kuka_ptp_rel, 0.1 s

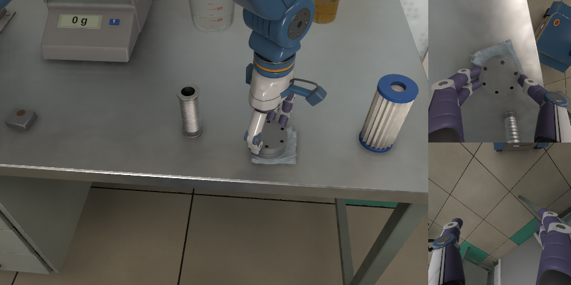R joints 117 0 66 0 -50 -90, 659 -225 92, 0 0 -100, 0 100 0, 126, tips 0 -75 146, 12 74 147, -12 74 147. L joints 118 8 81 -6 -36 17, 600 283 33, -1 -1 -100, -94 -34 1, 61, tips 0 40 145, 12 -39 147, -12 -38 146. Torso joints 783. Camera 252 -32 565, 38 52 -77, 78 -63 -4

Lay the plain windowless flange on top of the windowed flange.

R: PTP_REL {A1 0.04, A2 -0.01, A3 0.06, A4 0.00, A5 0.03, A6 0.01}
L: PTP_REL {A1 0.03, A2 0.01, A3 0.05, A4 -0.01, A5 0.03, A6 0.00}
L: GRIP(46.3)
L: SET_thumb({thumb_x 0.0, thumb_y 15.0, thumb_z 5.9})
L: SET_index({index_x 0.0, index_y -13.8, index_z 4.2})
L: SET_middle({middle_x 0.0, middle_y -12.8, middle_z 3.9})
